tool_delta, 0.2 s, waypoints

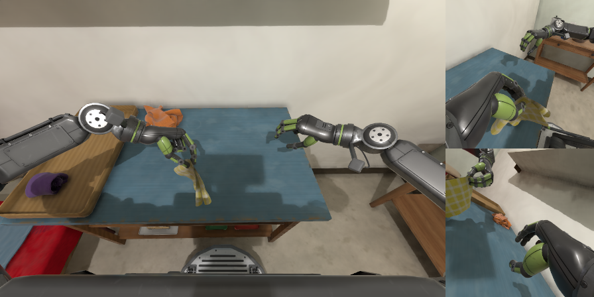R 203 408 360, -49 82 29, -71 -57 41, 40, tips 15 19 124, 24 74 125, 6 74 125, -10 40 66, -21 39 60. L -94 376 249, 48 73 -49, -71 0 -70, 1, tips 15 -42 122, 23 -57 125, 7 -58 125, -10 -43 56, -22 -42 51. Base. Head 0 51. Camera 1330, 0 78 62, 100 0 0

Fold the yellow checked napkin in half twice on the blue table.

R500500501500500501499t500500500i500501500m500500500r500500500l500500500 L500500500499499501499t502487495i498508497m499507496r500500500l500500500 B500500500 E500499
